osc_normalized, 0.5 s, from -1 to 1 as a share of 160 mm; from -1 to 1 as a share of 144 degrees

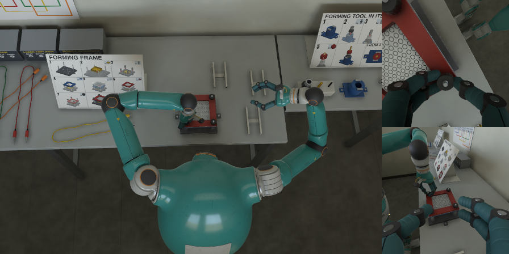R 399 -215 322, 23 86 -45, 97 -24 4, 40, tips 0 -29 146, 12 28 146, -12 28 146. L 368 66 100, 0 1 -100, -82 57 1, 17, tips 0 19 146, 12 -16 146, -12 -14 146. Base. Camera -236 134 1784, 32 -5 -94, -4 -100 4

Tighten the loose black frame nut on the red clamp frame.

[0.000, 0.000, 0.000, 0.000, 0.000, 0.000, 0.36, 0.000, 0.000, 0.000, 0.000, 0.000, 0.000, 0.000, 0.000, 0.000, -0.006, 0.000, -0.001, 0.001, 0.001, -0.129, 0.97, 0.000, 0.000, 0.000, 0.000, -0.006, 0.004, 0.000, 0.000, 0.000, 0.000, 0.000, 0.000]
